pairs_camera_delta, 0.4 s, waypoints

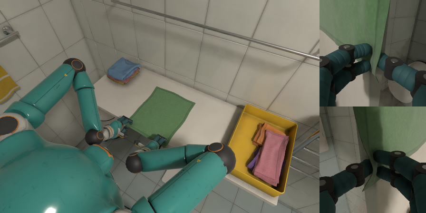R 8 175 877, 41 -13 90, 33 -90 -29, 0, tips 0 -5 142, 12 8 144, -12 11 145. L -164 93 945, 43 -13 89, -32 90 29, 2, tips 0 10 143, 12 -10 144, -12 -9 145. Base. Camera 1667, -2 -61 -79

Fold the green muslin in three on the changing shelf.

R: position x=+0 y=+2 z=+1 rotation rx=-0.6 ry=-0.4 rz=+0.3 grip=+2 thumb thumb_x=+0 thumb_y=-3 thumb_z=+2 index index_x=+0 index_y=+2 index_z=+1 middle middle_x=+0 middle_y=-2 middle_z=+0 | L: position x=+0 y=+0 z=+0 rotation rx=+0.0 ry=-0.1 rz=+0.0 grip=-2 thumb thumb_x=+0 thumb_y=-3 thumb_z=+0 index index_x=+0 index_y=+3 index_z=+0 middle middle_x=+0 middle_y=+3 middle_z=+0 | base forward=+1 left=+0 turn_left=+0.0
